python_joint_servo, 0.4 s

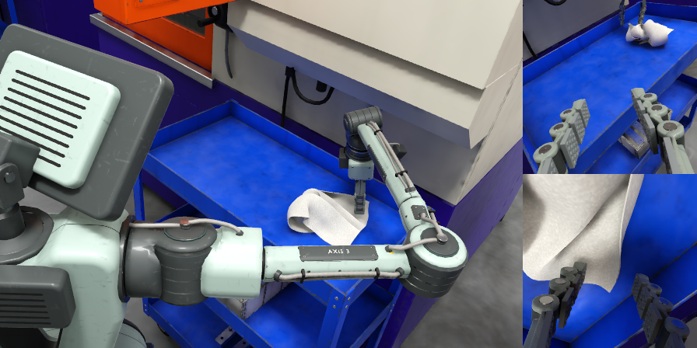R joints 79 91 -74 100 76 -86 -69, 479 -589 764, 20 -23 -95, 95 -18 25, 54. L joints 60 34 -48 111 95 -58 -21, 524 -78 883, 11 -90 -42, -99 -12 0, 50. Torso joints 204. Camera -370 -254 1450, 80 -9 -60, -4 -99 10
right.servo_j([1.381, 1.588, -1.288, 1.745, 1.325, -1.495, -1.209])
right.gripper.move(0.054)
left.servo_j([1.049, 0.597, -0.841, 1.929, 1.653, -1.010, -0.363])
left.gripper.move(0.050)
torso.move(0.204)

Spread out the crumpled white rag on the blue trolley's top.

right.servo_j([1.369, 1.507, -1.289, 1.631, 1.354, -1.577, -1.254])
left.servo_j([1.049, 0.596, -0.842, 1.926, 1.654, -1.011, -0.365])
